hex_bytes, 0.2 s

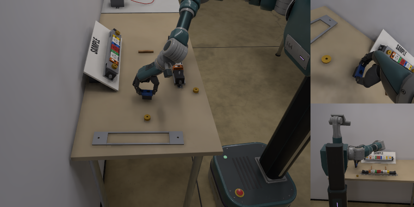R -23 700 779, 1 100 0, -100 1 10, 39, tips 15 19 124, 24 73 125, 6 73 125, -10 41 63, -21 39 57. Base. Camera 744, 1 70 71, 100 -2 0

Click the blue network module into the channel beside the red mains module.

7EA7F36DC805801838BFF8008008008008008008008008008017FF7EC800800800800800800
